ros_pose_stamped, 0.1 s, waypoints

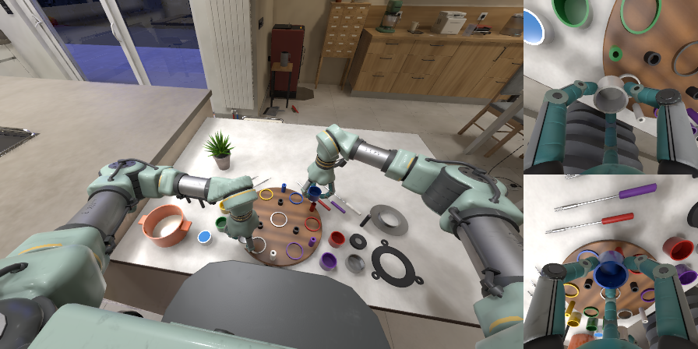R 555 -119 118, 1 0 -100, -100 -9 -1, 43, tips 0 -29 146, 25 15 146, -26 15 146. L 353 107 91, 0 0 -100, 90 -44 0, 44, tips 0 30 146, 26 -15 146, -26 -15 146. Base. Camera 107 12 667, 68 11 -73, 16 -99 0
right_pose: {position: {x: 0.5553, y: -0.1192, z: 0.1180}, orientation: {x: -0.738, y: 0.675, z: -0.003, w: 0.003}}
right_gripper: {position: 0.0428}
right_thumb: {thumb_x: 0.0000, thumb_y: -0.0290, thumb_z: 0.1458}
right_index: {index_x: 0.0253, index_y: 0.0149, index_z: 0.1457}
right_middle: {middle_x: -0.0259, middle_y: 0.0147, middle_z: 0.1461}
left_pose: {position: {x: 0.3529, y: 0.1065, z: 0.0911}, orientation: {x: 0.849, y: 0.528, z: 0.001, w: 0.001}}
left_gripper: {position: 0.0435}
left_thumb: {thumb_x: 0.0000, thumb_y: 0.0298, thumb_z: 0.1456}
left_index: {index_x: 0.0255, index_y: -0.0150, index_z: 0.1456}
left_middle: {middle_x: -0.0260, middle_y: -0.0147, middle_z: 0.1456}
base: {forward: 0.0000, left: 0.0000, turn_left: 0.000}

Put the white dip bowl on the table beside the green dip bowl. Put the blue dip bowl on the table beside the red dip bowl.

right_pose: {position: {x: 0.5164, y: -0.1956, z: 0.0953}, orientation: {x: -0.722, y: 0.692, z: -0.002, w: 0.001}}
right_gripper: {position: 0.0288}
right_thumb: {thumb_x: 0.0000, thumb_y: -0.0136, thumb_z: 0.1398}
right_index: {index_x: 0.0058, index_y: 0.0036, index_z: 0.1368}
right_middle: {middle_x: -0.0049, middle_y: 0.0035, middle_z: 0.1366}
left_pose: {position: {x: 0.3440, y: 0.1642, z: 0.0733}, orientation: {x: 0.789, y: 0.614, z: 0.002, w: -0.003}}
left_gripper: {position: 0.0294}
left_thumb: {thumb_x: 0.0000, thumb_y: 0.0152, thumb_z: 0.1408}
left_index: {index_x: 0.0085, index_y: -0.0040, index_z: 0.1376}
left_middle: {middle_x: -0.0076, middle_y: -0.0044, middle_z: 0.1378}
base: {forward: 0.0000, left: 0.0002, turn_left: 0.000}
